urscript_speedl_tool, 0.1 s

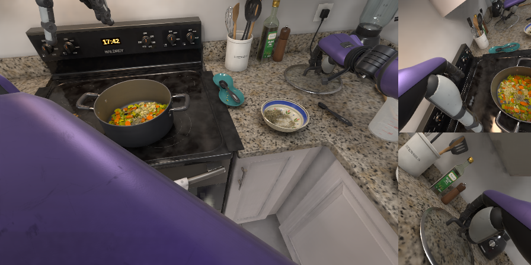R 552 480 865, 18 82 55, -16 -52 84, 8, tips 26 64 217, 42 98 219, 11 100 219, -17 71 112, -37 69 101. L -380 233 684, 0 100 0, -57 0 -82, 168, tips 26 19 216, 37 -182 218, 7 -183 219, -22 -184 213, -49 -181 180. Camera 545, -1 73 68, 100 1 0

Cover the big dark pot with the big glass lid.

speedl(in_tool([0.000, 0.000, 0.000, 0.00, 0.00, 0.00]), a=5) # right
rq_move(255) # right
set_thumb([0.000, 0.000, 0.000]) # right
set_index([0.000, -0.014, -0.002]) # right
set_middle([0.001, -0.014, -0.001]) # right
set_ring([-0.002, 0.002, -0.025]) # right
set_little([-0.008, 0.004, -0.012]) # right
speedl(in_tool([0.000, 0.000, 0.000, 0.00, 0.00, 0.00]), a=5) # left
rq_move(0) # left
set_thumb([0.000, 0.000, 0.000]) # left
set_index([0.000, 0.000, 0.000]) # left
set_middle([0.000, 0.000, 0.000]) # left
set_ring([0.000, 0.000, 0.000]) # left
set_little([0.000, 0.000, 0.000]) # left
